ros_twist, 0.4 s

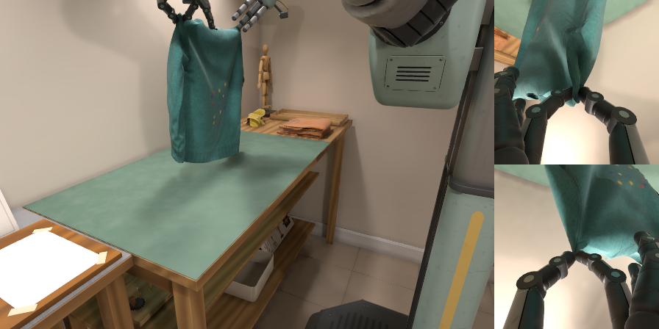R 586 -137 1280, 62 35 -71, -50 87 0, 0, tips 0 -11 146, 23 78 145, 0 5 148, -23 78 145. L 586 171 1279, 50 -49 -71, 70 71 0, 0, tips 0 10 145, 23 -78 145, 0 -5 147, -23 -77 146. Base. Camera 34 819 1207, 46 -81 -36, -87 -49 -1

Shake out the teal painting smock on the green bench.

right_twist: {linear: {x: -0.006, y: 0.001, z: -0.011}, angular: {x: 0.00, y: 0.00, z: 0.00}}
right_gripper: {position: 0.000}
right_thumb: {thumb_x: 0.000, thumb_y: 0.000, thumb_z: 0.000}
right_index: {index_x: 0.000, index_y: 0.000, index_z: 0.000}
right_middle: {middle_x: 0.000, middle_y: 0.000, middle_z: 0.000}
right_ring: {ring_x: 0.000, ring_y: 0.000, ring_z: 0.000}
left_twist: {linear: {x: -0.006, y: 0.002, z: -0.012}, angular: {x: 0.00, y: 0.00, z: 0.00}}
left_gripper: {position: 0.000}
left_thumb: {thumb_x: 0.000, thumb_y: 0.000, thumb_z: 0.000}
left_index: {index_x: 0.000, index_y: 0.000, index_z: 0.000}
left_middle: {middle_x: 0.000, middle_y: 0.000, middle_z: 0.000}
left_ring: {ring_x: 0.000, ring_y: 0.000, ring_z: 0.000}
cmd_vel: {linear: {x: 0.000, y: 0.000}, angular: {z: 0.000}}
